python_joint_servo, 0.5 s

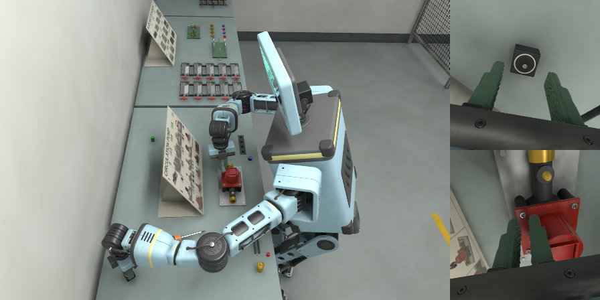R joints 98 14 -76 109 -94 100 157, 367 10 89, -15 7 -99, -89 -45 11, 12. L joints 103 60 -79 58 85 -88 53, 550 568 57, -1 0 -100, -82 57 1, 50. Torso joints 428. Base. Camera 88 1047 1260, 18 -69 -70, -95 -30 4
right.servo_j([1.706, 0.245, -1.325, 1.900, -1.634, 1.744, 2.734])
right.gripper.move(0.012)
left.servo_j([1.797, 1.051, -1.383, 1.019, 1.478, -1.539, 0.923])
left.gripper.move(0.050)
torso.move(0.428)
base.move(0.000, 0.000, 0.000)

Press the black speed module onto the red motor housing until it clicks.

right.servo_j([1.853, 0.500, -1.337, 1.993, -1.512, 1.744, 2.567])
right.gripper.move(0.034)
left.servo_j([1.732, 1.036, -1.389, 1.002, 1.482, -1.467, 0.921])
left.gripper.move(0.041)
